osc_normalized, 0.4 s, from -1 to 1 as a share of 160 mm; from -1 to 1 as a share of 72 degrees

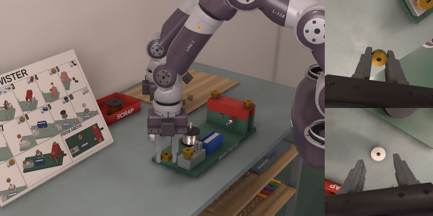R 539 -105 74, -1 0 -100, -26 96 0, 56. L 448 171 107, 0 1 -100, -96 -28 0, 28. Base. Camera 194 1313 790, 21 -88 -43, -97 -23 2

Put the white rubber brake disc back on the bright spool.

[0.026, -0.006, -0.174, 0.000, 0.000, 0.000, -0.18, 0.000, 0.000, 0.000, 0.000, 0.000, 0.000, 0.60, 0.000, 0.000, 0.000]
